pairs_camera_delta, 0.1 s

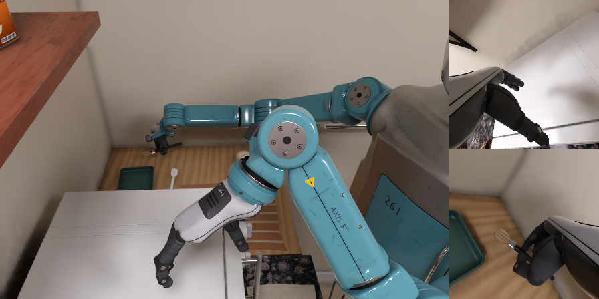R -220 5 1252, -5 79 61, -49 -56 67, 0, tips 18 35 106, 19 55 108, 7 45 65. L -27 156 518, 0 80 60, 92 -24 32, 96, tips 15 12 123, 21 -106 124, 4 -106 125. Base. Camera 1704, 0 -80 -60

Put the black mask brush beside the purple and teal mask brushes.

R: position x=+0 y=-18 z=-14 thumb thumb_x=+0 thumb_y=+3 thumb_z=-1 index index_x=+1 index_y=-3 index_z=-2 middle middle_x=+0 middle_y=+0 middle_z=+0 | L: position x=+1 y=-20 z=-14 rotation rx=+0.0 ry=+0.0 rz=+0.1 | base forward=+0 left=+0 turn_left=+0.0
